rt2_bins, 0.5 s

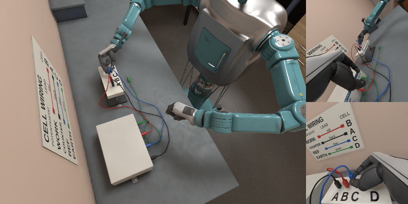R 655 -199 1029, 35 81 -46, 92 -39 2, 1, tips 16 34 124, 17 57 126, 7 45 63. L 547 184 1046, 15 -31 -94, -42 84 -34, 13, tips 15 -27 125, 15 -66 125, 7 -44 74. Base. Camera 832 374 1711, -33 -38 -87, -81 58 6

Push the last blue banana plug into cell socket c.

0 128 130 123 128 128 128 255 128 128 128 128 128 128 128 128 128 128 128 128 128 128 128 221 128 128 128 128 128 128 128 128 128 128 128 128
